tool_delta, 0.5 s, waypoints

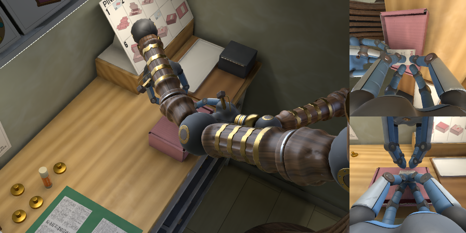R 97 1080 918, -78 37 50, 60 65 46, 2, tips 0 -12 178, 11 0 179, 0 11 179, -10 0 178. L 37 1069 956, 36 91 -22, -91 29 -28, 20, tips 0 19 179, 20 0 179, 0 -20 179, -20 0 179. Base. Camera 1983, 3 77 64, 100 -4 0

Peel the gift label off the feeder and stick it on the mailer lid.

R497502501500500500498t500506497i492502496m500489494r513499492 L503498521500500500501t500500500i500500500m500500500r499500500 B500500500
